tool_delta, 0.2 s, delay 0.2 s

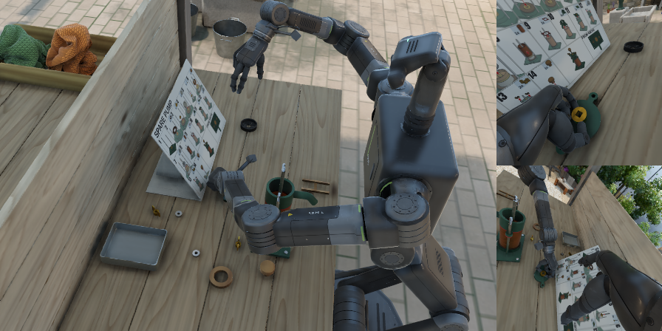R 54 896 1253, -5 100 -7, -65 -9 -76, 96, tips 15 -12 123, 24 103 125, 7 106 125, -10 40 66, -21 39 60. L 6 1233 1119, 30 91 29, 70 -1 -71, 13, tips 18 -28 107, 18 -67 108, 7 -43 64, -10 -41 57, -21 -41 52. Base. Camera 2000, 4 71 70, 100 -6 0

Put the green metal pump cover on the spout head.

R500500500t500500500i499502499m500500500r500500499l500500499 L508500483500500500487t502483492i502516491m500498498r499497499l500499499
